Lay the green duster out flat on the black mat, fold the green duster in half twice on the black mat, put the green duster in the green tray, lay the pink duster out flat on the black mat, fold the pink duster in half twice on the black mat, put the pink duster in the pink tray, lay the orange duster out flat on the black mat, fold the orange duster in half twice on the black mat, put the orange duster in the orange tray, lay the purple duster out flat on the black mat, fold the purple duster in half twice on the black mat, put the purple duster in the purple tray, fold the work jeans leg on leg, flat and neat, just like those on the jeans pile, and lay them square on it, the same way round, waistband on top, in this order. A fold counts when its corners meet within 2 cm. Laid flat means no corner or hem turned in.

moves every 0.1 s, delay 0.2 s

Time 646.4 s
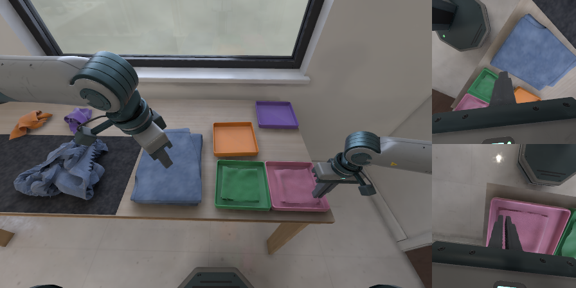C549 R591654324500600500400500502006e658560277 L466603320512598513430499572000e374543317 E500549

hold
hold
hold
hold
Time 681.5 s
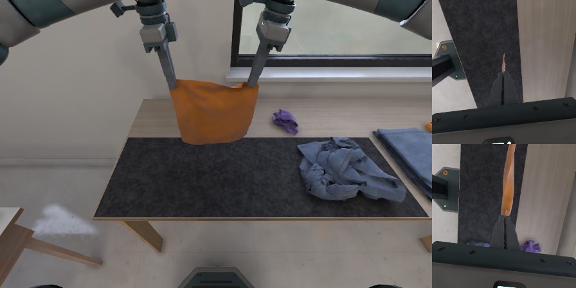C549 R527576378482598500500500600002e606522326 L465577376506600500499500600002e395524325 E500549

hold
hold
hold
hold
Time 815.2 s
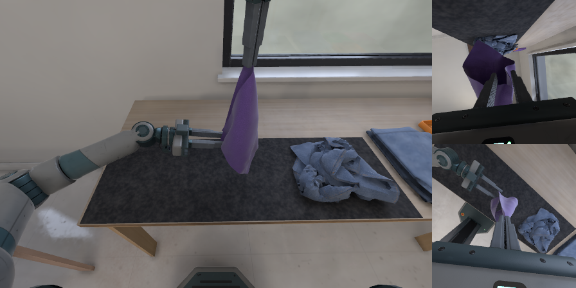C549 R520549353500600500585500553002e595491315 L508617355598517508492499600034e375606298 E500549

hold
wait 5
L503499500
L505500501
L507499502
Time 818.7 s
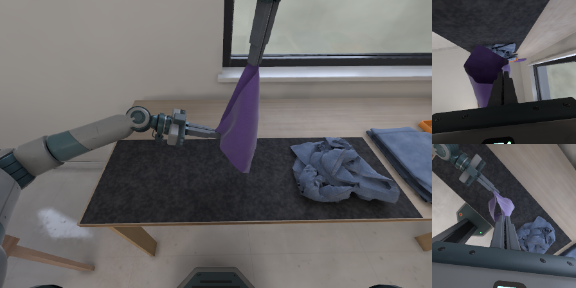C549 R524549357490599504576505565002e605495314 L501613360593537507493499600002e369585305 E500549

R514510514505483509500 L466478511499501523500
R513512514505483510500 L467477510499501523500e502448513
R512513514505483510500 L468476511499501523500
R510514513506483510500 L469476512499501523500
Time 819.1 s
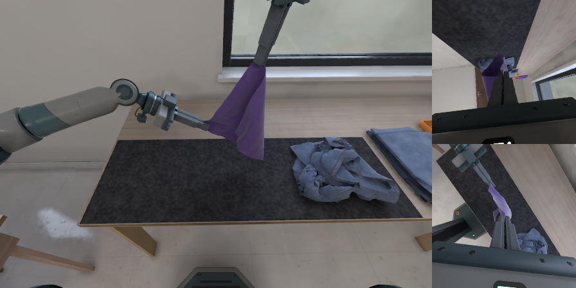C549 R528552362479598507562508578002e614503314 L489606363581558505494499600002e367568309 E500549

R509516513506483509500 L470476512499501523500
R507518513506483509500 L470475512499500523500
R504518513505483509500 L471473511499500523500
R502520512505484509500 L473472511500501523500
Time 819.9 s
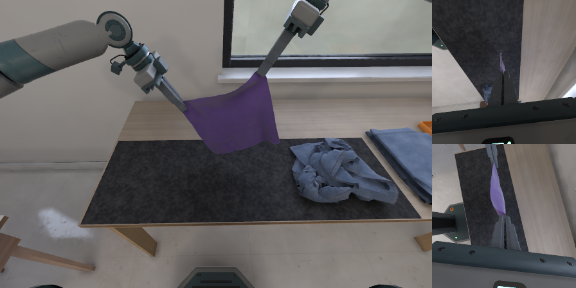C549 R531564371457590505527507596002e625523315 L471592371544590502496499600002e376542318 E500549

R493522515506484509500 L479468510499501523500
R491521515506484509500 L480468509500501522500
R491518512504486508500 L484472507500500519500
R492513509503490506500 L488478505500500514500
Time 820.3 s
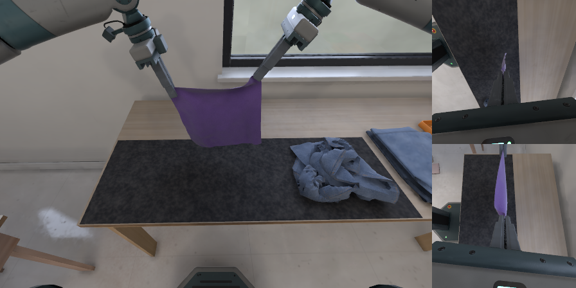C549 R529570376448585501509504600002e625532317 L464581375521598500497500600002e386528321 E500549

R494507504502494504500 L493486502500500509500
R497503501 L496492500
hold
hold
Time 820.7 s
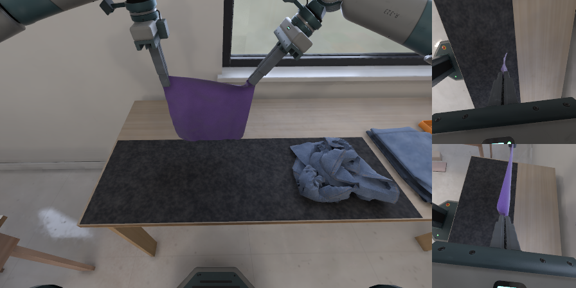C549 R526575379442582498498501600002e623537319 L460575376506600500497500600002e391522323 E500549

L499499499
hold
hold
hold
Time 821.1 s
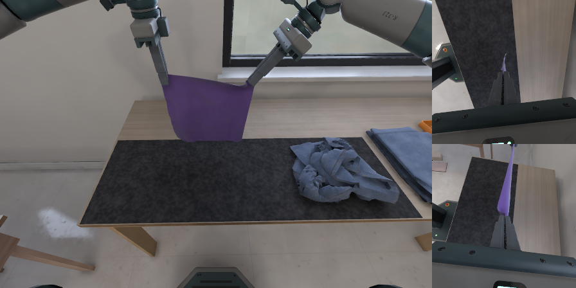C549 R526575379442581498497501600002e624537319 L460574377505600500497500600002e391522323 E500549

R499499499
R498499499 L499500498
L498500499
R498499499
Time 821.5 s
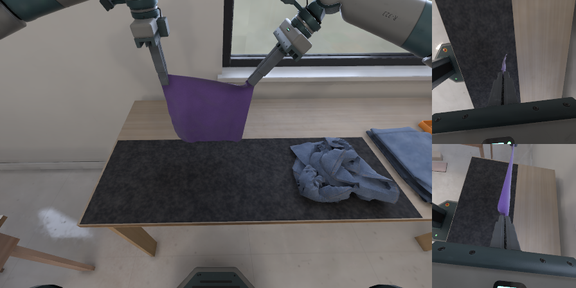C549 R526575379442581498498501600002e623537319 L460574377505600500497500600002e391522323 E500549

hold
hold
hold
hold
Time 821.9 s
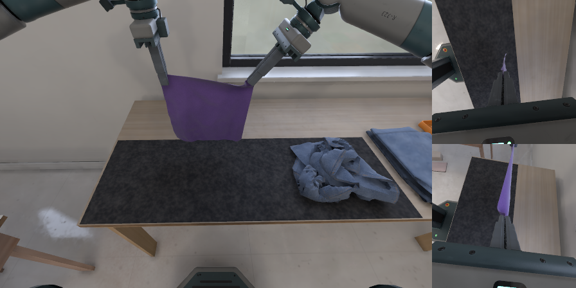C549 R526575379442581498498501600002e623537319 L459575377505600500497500600002e391522323 E500549

hold
hold
hold
hold
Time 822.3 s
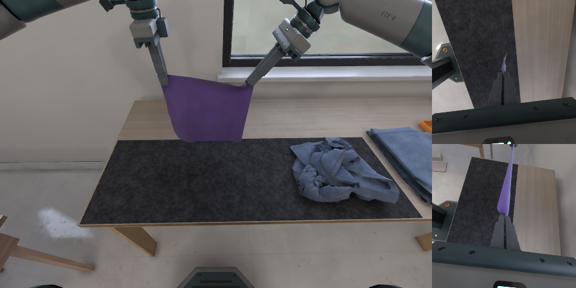C549 R526575379442581498498501600002e623537319 L459575377505600500497500600002e391522323 E500549

hold
hold
R498500502500499502500 L498501503
R497502507500499506500e498508503 L497503508
R495504514500500511500 L495507514
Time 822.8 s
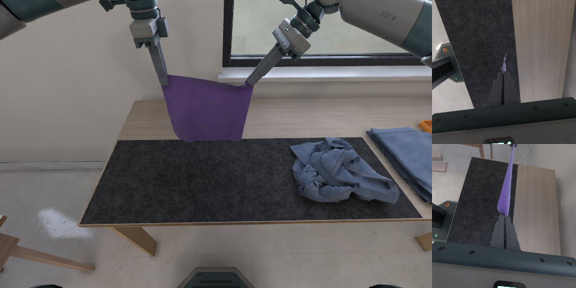C549 R526575379442581498497501600002e623537319 L459575377505600500497500600002e391522323 E500549

R494505520500500514500 L494509518
R494506523500500516500 L493510521
R494505523500500517500 L493510522
R495505523500500517500 L493510522e512506507
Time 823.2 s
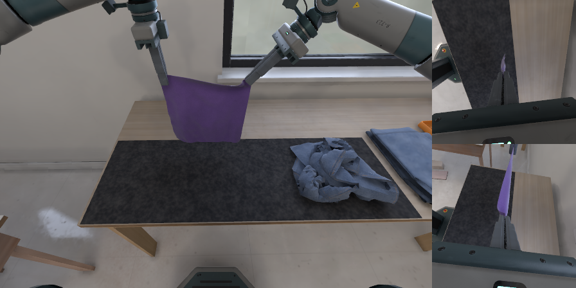C549 R524577385432573497497501600002e623543320 L458578382506600500498500600002e393525325 E500549

R496505522500500517500 L493509521
R496505522500500517500 L493509521
R495504521500500517500 L493509521
R495504518500501515500 L493509518
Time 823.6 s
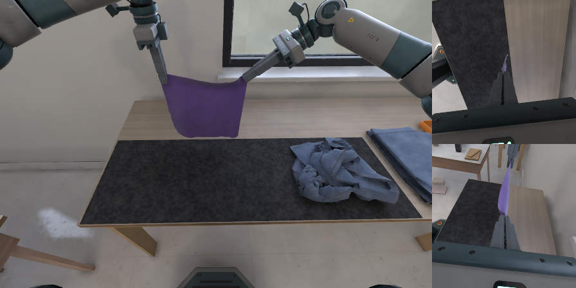C549 R522578392419559496496501600002e621553322 L455581389506600500498500600002e395526326 E500549

R496502513500501511500 L494507513
R497500507 L496504507
R498499502501500503500
hold
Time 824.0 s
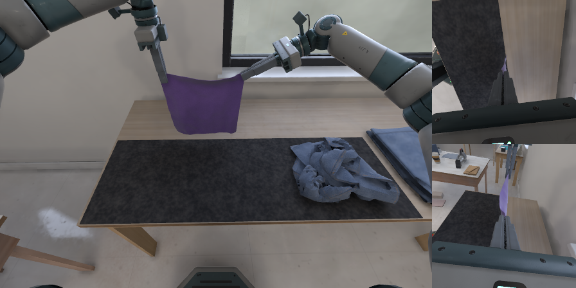C549 R521580397412548497497501600002e619560322 L454583394506600500497500600002e398528327 E500549

R499499499 L499499499
hold
hold
hold
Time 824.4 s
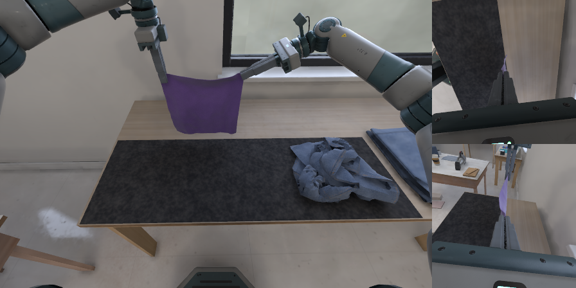C549 R521580398412547497497500600002e619560323 L453583395505600500497500600002e398528328 E500549

hold
R499505498 L500505498
R499512498501499500500 L500511498
R500521497503497500500 L500520497
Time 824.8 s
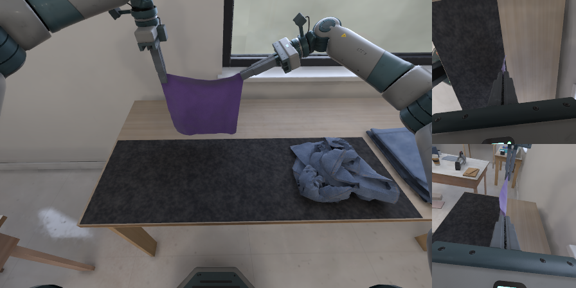C549 R521580398412547497497500600002e619560323 L453584395505600500497500600002e398528328 E500549

R500527495505496500500 L500525496
R499530489508495500500 L500528490501500500500e492513499
R499530482509494500500 L500528483
R499526477510493499500e509514491 L500525477502500500500
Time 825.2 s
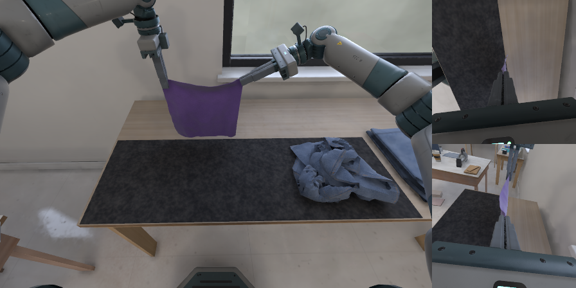C549 R521588397412547496493496600002e619565322 L454591394505600500497500600002e396532328 E500549

R499523475510493499500 L500523475502500500500
R500523474510493498500 L499521475503500500500
R500524473511493498500 L499521475
R501522472511492497500 L499519474503500500500
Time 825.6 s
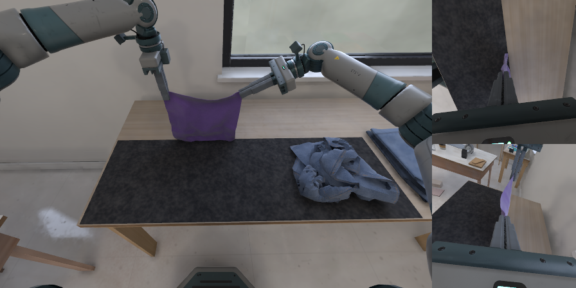C549 R520596390412548495486485598002e623570319 L454599387505600503497497600002e390535325 E500549

R502520471511492497500 L499518473
R502519471510493497500 L500517473503501500500
R502519470510493497500 L500518473503501500500
R500519470510493497500 L500517473503500500500
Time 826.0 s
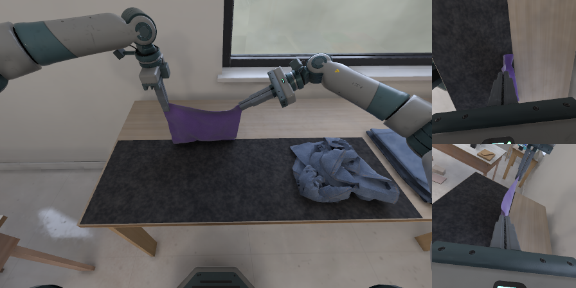C549 R521603381414551494478474594002e628573314 L454605379505600506497494600002e384537322 E500549

R500518470511493497500 L501517473503500500500
R500518470511493497500 L501517472e488506493
R501519470511493497500 L501518472503500500500
R501520471510493497500 L501520472503500500500
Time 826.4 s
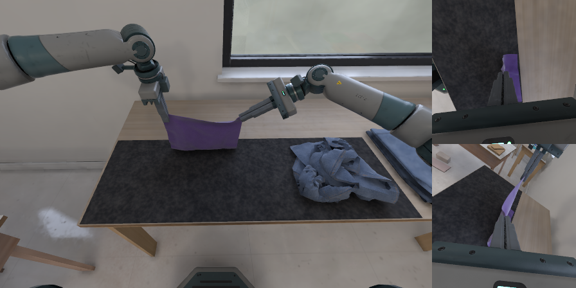C549 R521609372417555494471464589002e633575309 L454611371504599510498491600002e379540320 E500549

R502522471510494496500 L500521473503500500500
R501522472510495495500 L500521473503500500500
R501522472510495495500 L500520474
R500522473510495494500e510500490 L500519474503500500500
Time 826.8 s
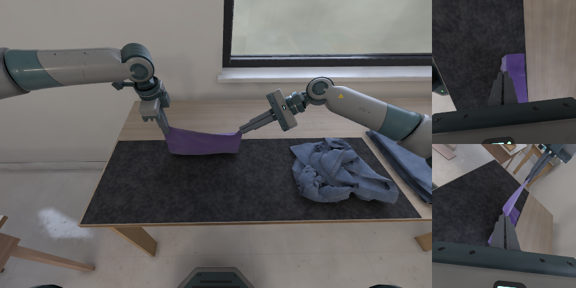C549 R522616364419559495463456582002e637577305 L454618363504599513497487599002e376543317 E500549

R500522473510495494500 L500519475
R500522474511495494500 L500519474503500500500
R500523474511495495500 L500519474503500500500e494510496
R500524474511495495500 L500520473503500500500
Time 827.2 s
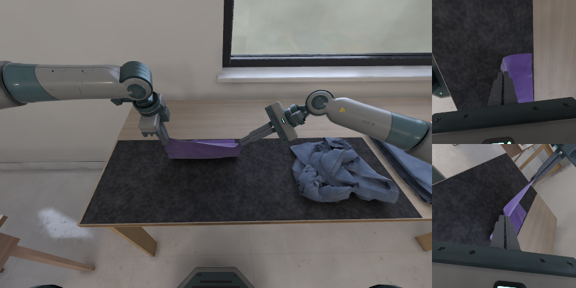C549 R522623356423564498457450575002e640577301 L454624356504599516497484599002e373546316 E500549

R501523474510495495500 L500520473503501500500
R500523473510495494500 L500521473503501500500
R499522472510496494500 L501521474503500500500
R499522473510496494500 L501522475503500500500
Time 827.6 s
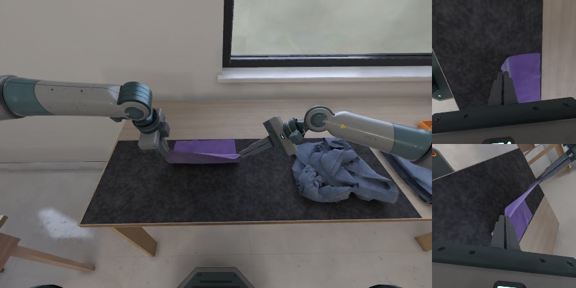C549 R522631348427568502450444566002e642578298 L454631348504598519498481598002e371550314 E500549

R500522473510496494500 L500523476503500500500
R501522473510496494500 L500523476503500500500
R501522473510496494500 L500523477503500500500
R500522473510497494500 L500522476503500500500
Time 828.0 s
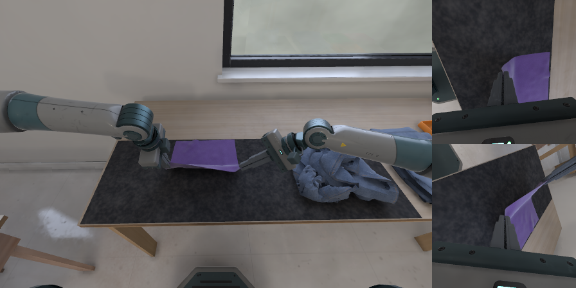C549 R522639339431572507443441557002e644580295 L455639340504597522498478597002e370556314 E500549

R500522474510498494500 L500522476503500500500e502518500
R500522474510498493500e501513493 L500522474503500500500
R501521475510499493500 L501522474503500500500
R501520475511499493500 L501522474503500500500
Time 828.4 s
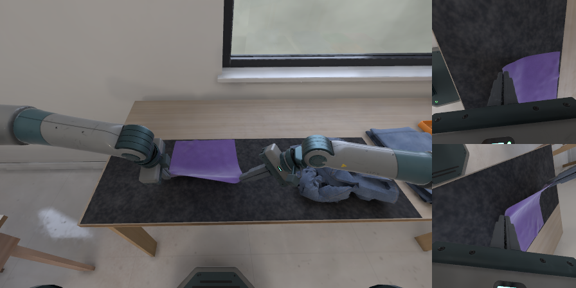C549 R522645331436576513438439549002e645583292 L455645333504597526498475597002e370561313 E500549

R501522475510499493500 L500523474503500501500
R500523475510498494500 L500522473503500500500
R500522476510498494500 L500520475503500500500
R500518480509499495500 L501516479503500500500
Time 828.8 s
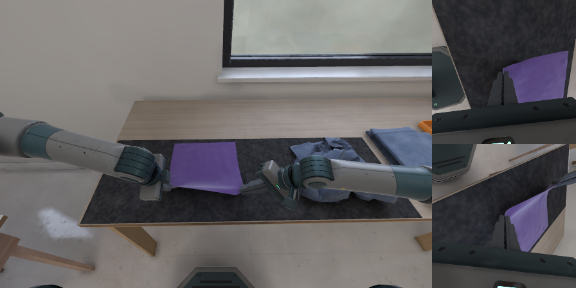C549 R523653324441578521433439541002e645590288 L455653325503596528498472596002e372569313 E500549

R499512485507500496500 L501512485
R499507491 L501507490
hold
hold
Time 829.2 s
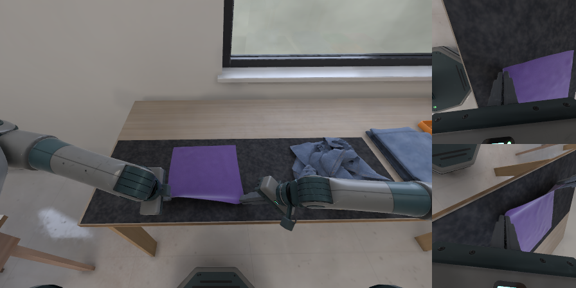C549 R523658319445579527430439536002e644596285 L455657320503595531498469595002e373575313 E500549

L500500499
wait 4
R500500500
hold
hold
hold
R501497498500499500514 L500500496497500500538
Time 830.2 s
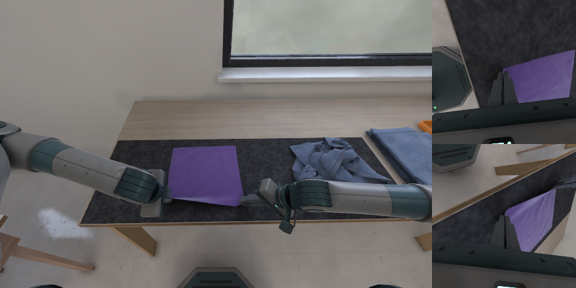C549 R523659318445579527430439536002e644596285 L456658319503595531498469595002e373576313 E500549

R503494497500499500512 L500500493494500500500
R507492495 L500500488490500500500
R510492494 L500500485488500500500
R509494494 L500500487
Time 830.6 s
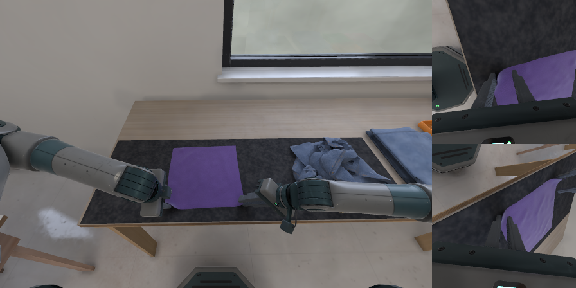C549 R524657318445579526429439535014e645595285 L456658318503597526498474597040e373575313 E500549

L500499492494500500500
hold
hold
hold
